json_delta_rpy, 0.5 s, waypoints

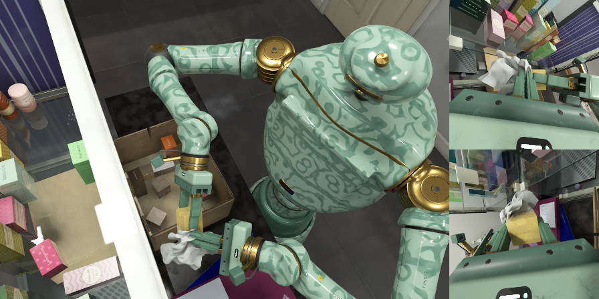R 476 -77 423, 57 57 -59, -6 -69 -72, 51. L 492 -28 434, 46 -81 -36, -58 -58 57, 3. Base. Camera 634 102 1171, -40 -31 -86, -74 66 11

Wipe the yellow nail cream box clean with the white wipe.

{"right": {"position": {"x": 0.5, "y": 1.7, "z": 2.4}, "rotation": {"roll": 16.1, "pitch": 20.8, "yaw": -16.2}, "grip": 0.37}, "left": {"position": {"x": -8.6, "y": 13.1, "z": 15.0}, "rotation": {"roll": 1.6, "pitch": -0.4, "yaw": 0.6}, "grip": 0.05}, "base": {"forward": 0.0, "left": 0.1, "turn_left": 0.0}}
